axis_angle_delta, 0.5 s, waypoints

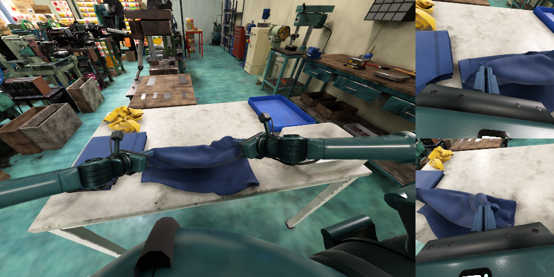R 454 -231 144, 79 27 -55, 32 -95 0, 3. L 523 107 103, 72 -42 -55, -50 -87 0, 4. Base. Head -15 42. Camera 110 -21 512, 72 -19 -67, -26 -97 0

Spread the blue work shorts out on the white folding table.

right position: -1.1 0.0 -1.8; rotation: 0.07 0.01 1.00 2.2; gripper: 0.3
left position: -0.7 0.1 -1.1; rotation: -0.05 -0.28 -0.96 2.3; gripper: 0.0
base: 0.0 0.0 0.0
